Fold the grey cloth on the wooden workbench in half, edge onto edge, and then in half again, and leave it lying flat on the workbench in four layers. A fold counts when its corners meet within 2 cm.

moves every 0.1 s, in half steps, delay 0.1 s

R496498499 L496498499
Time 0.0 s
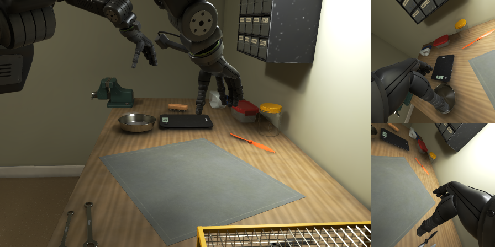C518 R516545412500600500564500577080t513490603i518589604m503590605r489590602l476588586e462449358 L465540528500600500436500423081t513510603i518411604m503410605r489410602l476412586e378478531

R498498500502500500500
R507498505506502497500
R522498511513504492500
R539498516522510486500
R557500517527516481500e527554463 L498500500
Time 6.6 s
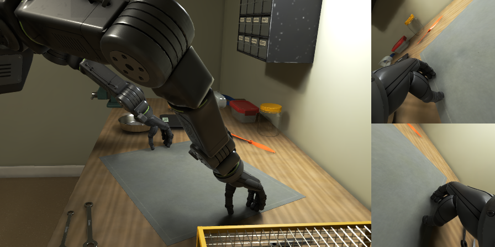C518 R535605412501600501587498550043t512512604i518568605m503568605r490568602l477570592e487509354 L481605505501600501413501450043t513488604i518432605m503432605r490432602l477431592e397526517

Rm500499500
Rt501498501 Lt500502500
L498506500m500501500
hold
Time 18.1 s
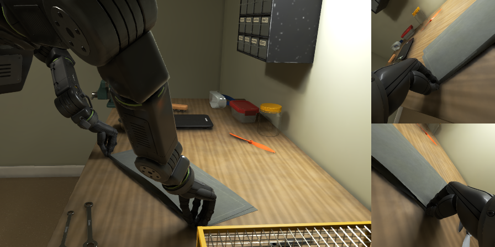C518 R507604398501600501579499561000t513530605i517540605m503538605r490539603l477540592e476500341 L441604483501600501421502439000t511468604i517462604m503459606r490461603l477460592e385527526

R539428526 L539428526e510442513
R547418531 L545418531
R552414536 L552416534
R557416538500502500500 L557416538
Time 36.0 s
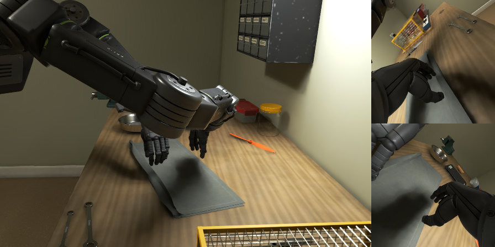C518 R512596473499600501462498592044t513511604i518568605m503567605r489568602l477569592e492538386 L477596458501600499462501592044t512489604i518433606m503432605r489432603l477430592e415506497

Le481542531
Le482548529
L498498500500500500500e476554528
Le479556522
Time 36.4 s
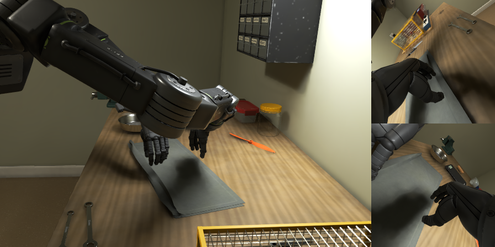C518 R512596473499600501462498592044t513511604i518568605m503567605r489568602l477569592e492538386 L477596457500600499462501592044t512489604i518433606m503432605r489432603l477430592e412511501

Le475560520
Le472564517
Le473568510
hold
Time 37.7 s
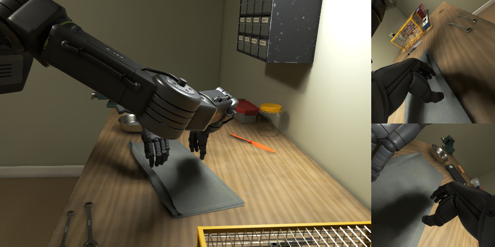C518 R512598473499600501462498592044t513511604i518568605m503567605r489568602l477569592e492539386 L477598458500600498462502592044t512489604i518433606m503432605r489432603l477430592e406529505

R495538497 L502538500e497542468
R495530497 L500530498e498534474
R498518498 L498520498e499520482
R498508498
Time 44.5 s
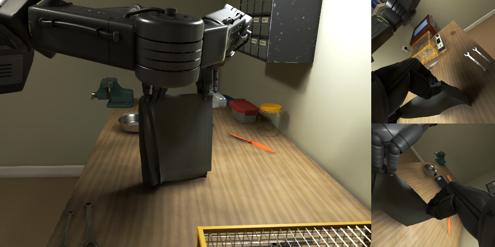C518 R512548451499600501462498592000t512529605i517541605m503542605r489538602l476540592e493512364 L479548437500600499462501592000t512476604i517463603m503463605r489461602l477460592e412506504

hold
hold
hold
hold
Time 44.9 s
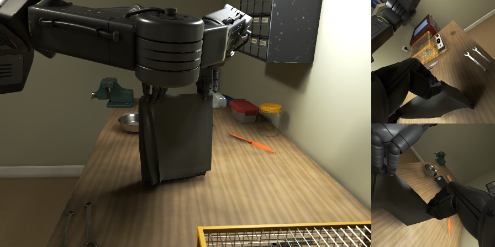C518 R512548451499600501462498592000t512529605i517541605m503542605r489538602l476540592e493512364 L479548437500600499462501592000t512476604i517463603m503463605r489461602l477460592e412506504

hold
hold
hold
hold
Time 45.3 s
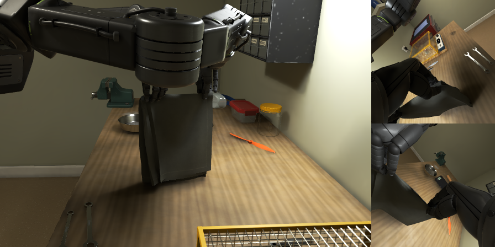C518 R512548451499600501462498592000t512529605i517541605m503542605r489538602l476540592e493512364 L479548437500600499462501592000t512476604i517463603m503463605r489461602l477460592e412506504

hold
R490508516 L488510516
R483518533 L483520531
R475520548 L475526548
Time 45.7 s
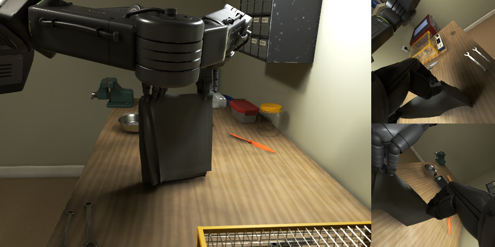C518 R512548452499600501462498592000t512529605i517541605m503542605r489538602l476540592e493512364 L478548437500600499462501592000t512476604i517463603m503463605r489461602l477460592e411506504

R471514557 L473522557
R469506562 L469514562
R469502562502500498500 L469508562
R469500562 L469506562
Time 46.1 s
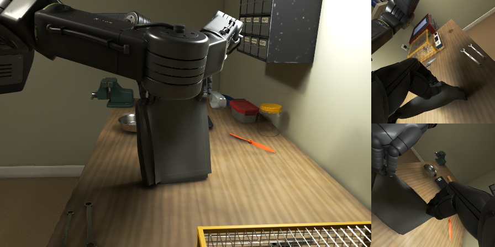C518 R508551460499600501462499592000t512529605i517541605m503542605r489538602l476540592e495517371 L475552446501600498462502592000t512476604i517463603m503463605r489461602l477460592e407508511

R471500559 L471504559
R472500555 L472504553
R477500546 L477502546
R483498531 L483500531
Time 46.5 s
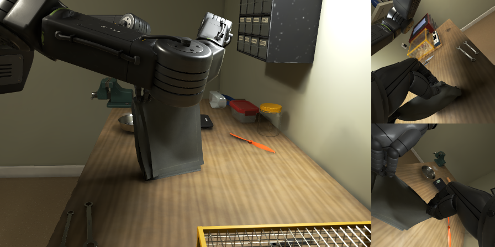C518 R504551470499600501462499592000t512529605i517541605m503542605r489538602l476540592e497522379 L471553456501600499462502592000t512476604i517463603m503463605r489461602l477460592e401509518

hold
hold
hold
hold
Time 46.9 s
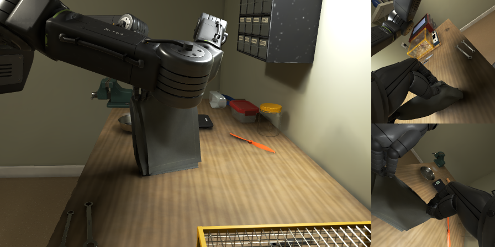C518 R502551475500600502462498592000t512529605i517541605m503542605r489538602l476540592e498524383 L469553460501600498462502592000t512476604i517463603m503463605r489461602l477460592e398510521

hold
L496500501
hold
R496498501 L496500501
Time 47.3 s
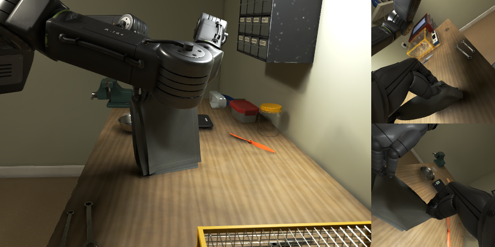C518 R502551475500600502462498592000t512529605i517541605m503542605r489538602l476540592e498524383 L469553460500600499462501592000t512476604i517463603m503463605r489461602l477460592e398510521

L496500501
hold
hold
R499498492 L494498503
R501498484 L492496503
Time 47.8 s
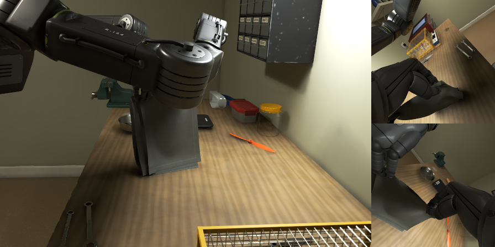C518 R502551475500600502462498592000t512529605i517541605m503542605r489538602l476540592e498524383 L469553460500600499462501592000t512476604i517463603m503463605r489461602l477460592e398510521

R502498477 L490494504
R502496475 L490494502
R502496477 L490494502
R501496482
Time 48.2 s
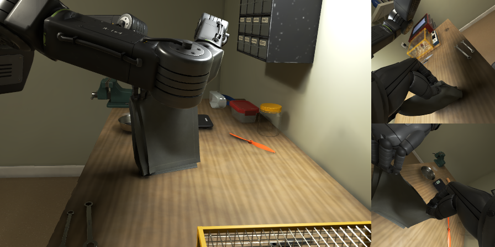C518 R503551472500600502462498592000t512529605i517541605m503542605r489538602l476540592e497523380 L468553461500600499462501592000t512476604i517463603m503463605r489461602l477460592e397510521

R500498488i500493497 L494496501
L494498501
hold
hold
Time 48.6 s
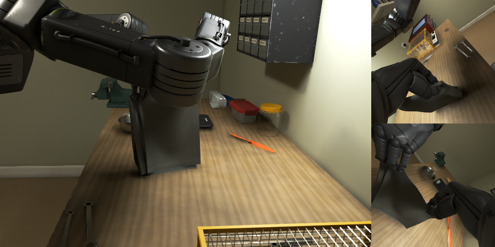C518 R503551469500600502462498592000t513530605i518542605m503542605r489538602l476540592e497522378 L468552461500600499462501592000t512476604i517463603m503463605r489461602l477460592e397509522

hold
hold
hold
hold
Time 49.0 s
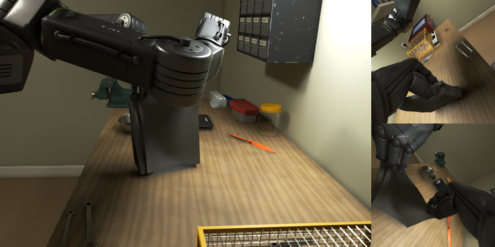C518 R503551469500600502462498592000t513530605i519542605m503542605r489538602l476540592e497522378 L468552461500600499462501592000t512476604i517463603m503463605r489461602l477460592e397509522

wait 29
R496506503 L493506507
R495512505 L490514514
R492520511 L487520520
R489522518 L485522523
R486528529 L484526527
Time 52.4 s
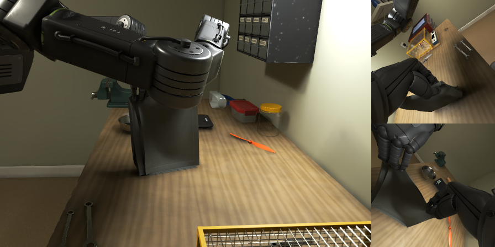C518 R503553470499600502462498592000t513530605i519542605m503542605r489538602l476540592e497523378 L467554463500600499462502592000t512476604i517463603m503463605r489461603l477460592e396510523

R484532537500500500500 L482530529
R479540546 L481538533
R474546553 L480544538
R469554562 L478552542
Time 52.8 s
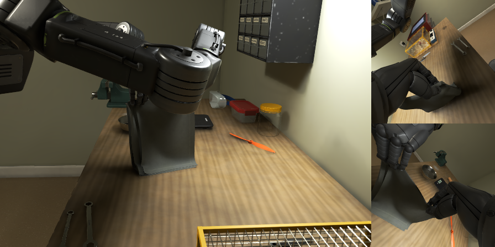C518 R501559476499600501462498592000t513530605i519542605m503542605r489538602l476540592e497526383 L465559468500600498462502592000t512476604i517463603m503463605r489461603l477460592e393513525

R467560570 L475558548
R465566574 L474564553
R463568575 L473568557
R463572573 L471572559
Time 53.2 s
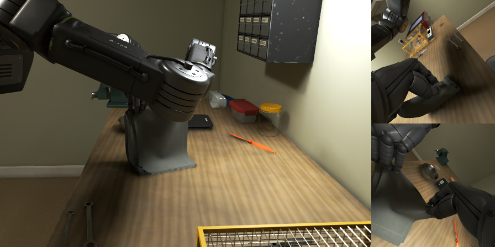C518 R496569487499600501462498592000t513530605i519542605m503542605r489538602l476540592e496533393 L462569475500600498462502592000t512476604i517463603m503463605r489461602l477460592e387519528

R465574570e480536568 L469574562
R464576568m500497499 L469576562
R466578566 L469578562
R468580564 L471582561
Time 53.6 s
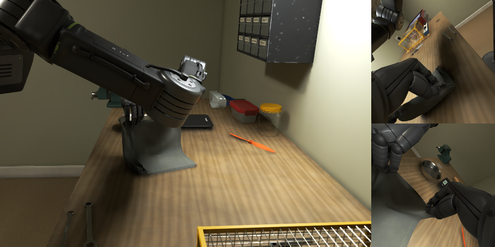C518 R491581499499600501462499592000t513530605i519542605m503542605r489538602l476540592e493540404 L457581485500600498462502592000t512476604i517463603m503463605r489461602l477460592e381525530

R469582562 L471582559
R472576555 L472578553
R475570548 L475570547
R480560540 L480560540
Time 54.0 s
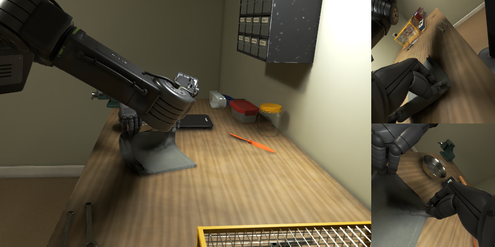C518 R487595509499600501461499592000t513530605i519542605m503542605r489538602l476540592e487545415 L453595496500600498462502592000t512476604i517463603m503463605r489461602l477460592e376532530

R483550531 L483548531
R489532518 L489530520
hold
hold
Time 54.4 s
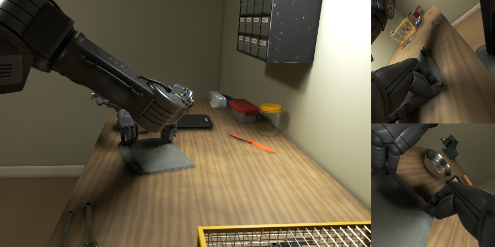C518 R484603515499600501462499592000t513530605i519542605m503542605r489538602l476540592e483549422 L451604501500600498462502592000t512476604i517463604m503463605r489461602l477460592e374536529

L498500498
hold
hold
hold
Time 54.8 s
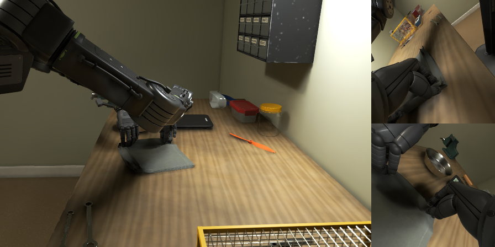C518 R484604516499600501462498592000t513530605i518542605m503542605r489538602l476540592e482549422 L450604502500600499462502592000t512476604i517463604m503463605r489461602l477460592e374536529

hold
R500500498 L500500498
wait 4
L498498498
hold
Rt500507497i499496498m500500499r500503500l500503500 Lt501494499i501500500m500498500r500497500l499498501
Rt500498499i499506501m500509500r499512501l498512501 Lt501499500i501489502m500489501r500491501l498490501
Rt500491500i500515501m500516501r499518500l499521501 Lt500504500i501481502m500481501r499484501l499481500
Rt500488501i499516501m500513500r500518500l500520500 Lt500506501i500480502m500480501r500485500l501481499
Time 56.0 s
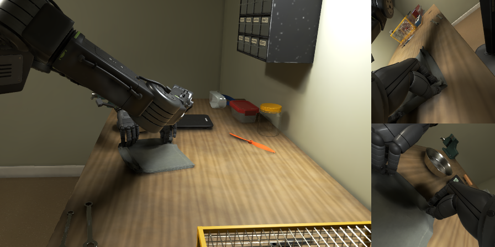C518 R484604516499600501462498592000t513530604i518543605m503544605r489542602l476543592e482549422 L451604502500600499462502592002t512475604i518462604m503460605r489458603l476457593e374536529

Ri500514500m500511500r501511499l503508499 Li500485500m500486500r501490499
Rt500495500i500507499r501506500l502504499 Li500491499r501492499
hold
hold
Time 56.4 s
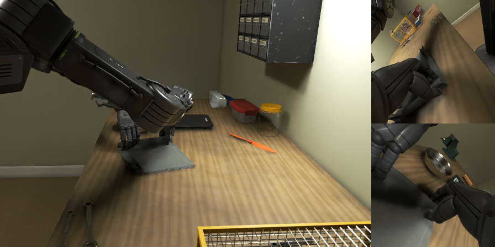C518 R484604516499600501462498592027t513519605i518559606m503559605r489559602l477560592e482549422 L451604502500600499462502592027t512481605i518442606m503441605r490443602l477439592e374536529

Rr500501500
hold
R492494511 L494494511
R484488529t500499500i500501500m500501500r500501500l500501500 L486488529
R481468533t500493500i500506500m500507500r500507500l500507500 L480470540t500506499i500495500m500495500r500494500l500494500
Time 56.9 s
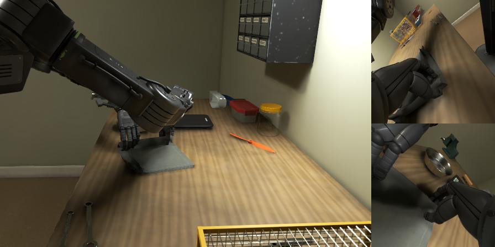C518 R484604516499600502462498592028t513519604i518560605m503560605r489560602l477562592e482549423 L451604502500600499462501592029t513481605i518440605m503440605r490440602l477438592e374536529

R485444523500502500500t500499500i500502500m500502500r500502500l500502500 L480446542500498500500t500501499i500498500m500497500r500497500l501500500
R494424489500510500500t500494500i500505500m500505500r500505500l500505499 L483424535500490500500t500505500i500495500m500495500r500495500l500495500
R504412451500522500500t500499500i500501500m500501500r500501500l500504500 L486412527500478500500t500501500i500499500m500499500r500499500l500498500
R513414419500530500500t500493500i500506500m500506500r500506500l500506500 L489414522500470500500t500507500i500494500m500494500r500495500l500495500
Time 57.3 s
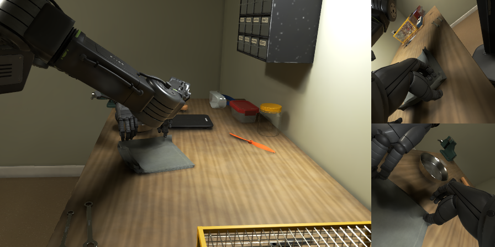C518 R482597520499600501463499593036t513516604i518564605m503564605r489564602l477566592e483547425 L448597509501600499460502592035t512484604i518437605m503436605r490436602l477436592e370532533

R518422398500532500500t500489500i500510500m500510500r500510500l500507500e547472391 L491422520500468500500t500511500i500490500m500490500r500490500l500490499
R520434385498530500500t500484500i500515500m500515500r500515500l500509498 L491434520500470502500t500516500i500485500m500485500r500485500l500486498
R521444379498528500500t500482500i500516500m500517500r500516500l500512496 L491444522500472502500t500518500i500483500m500483500r500484500l500485496
R523454375498526500500t500485499i500514499m500515500r500514500l501510496 L492454524500474500500t500516499m500484500r500486500l500488495
